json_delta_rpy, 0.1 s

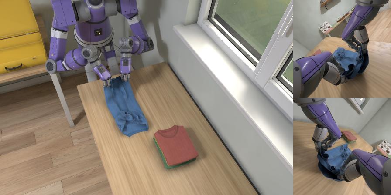R 404 -65 913, 0 0 -100, 93 38 0, 1, tips 15 37 126, 19 52 126, 4 53 125, -12 47 122. L 401 48 911, 1 0 -100, -93 36 -1, 1, tips 17 -35 126, 24 -50 126, 4 -52 125, -12 -47 122. Base. Camera 1406 -272 2013, -57 27 -77, 39 92 3

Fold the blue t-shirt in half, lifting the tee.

{"right": {"position": {"x": 6.3, "y": 0.9, "z": 6.2}, "grip": 0.00}, "left": {"position": {"x": 6.2, "y": 0.5, "z": 5.7}, "grip": 0.00}}
